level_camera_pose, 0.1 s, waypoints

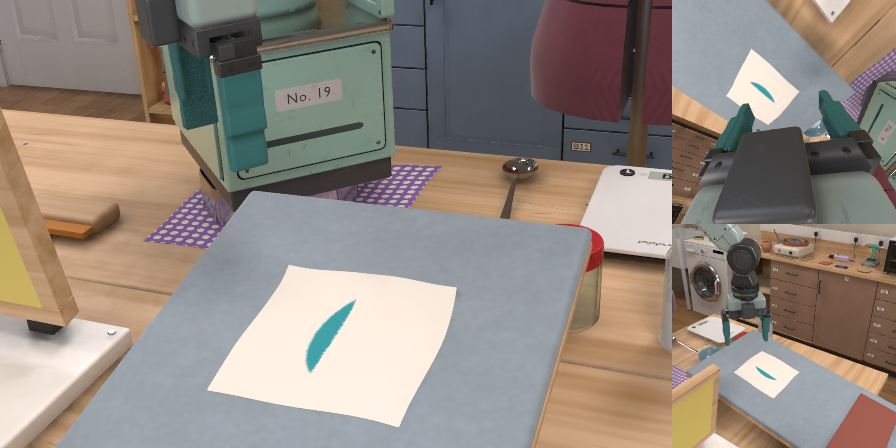R -106 259 694, 1 100 1, -45 -1 89, 94. Camera 508, -3 45 89, 100 7 0
R474565423501600501455499589094

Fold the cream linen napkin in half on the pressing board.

R475573421503600504442499581071
